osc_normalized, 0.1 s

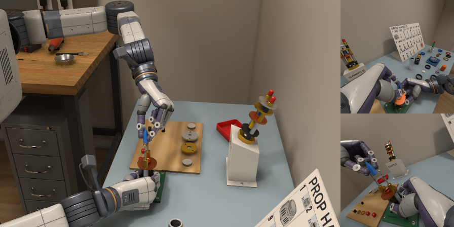R 539 -107 864, 5 93 -36, 99 -1 12, 7, tips 22 31 124, 17 63 125, 6 43 72, -10 40 64, -21 39 58. L 540 -97 983, -23 -53 -82, -90 43 -3, 2, tips 15 -34 124, 16 -57 126, 6 -45 62, -10 -43 56, -22 -42 51. Base. Camera 677 -840 1475, -9 86 -50, 99 11 1

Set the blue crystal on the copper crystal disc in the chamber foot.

[0.000, 0.000, 0.000, 0.000, 0.000, 0.000, 0.83, 0.000, 0.000, 0.000, 0.000, 0.000, 0.000, 0.000, 0.000, 0.000, 0.000, 0.000, 0.000, 0.000, 0.000, 0.000, 0.000, 0.000, -0.052, 0.000, 0.000, 0.000, 1.00, 0.000, 0.000, 0.000, 0.000, 0.000, 0.000, 0.000, 0.000, 0.000, 0.000, 0.000, 0.000, 0.000, 0.000, 0.000, 0.000, 0.000, 0.000]
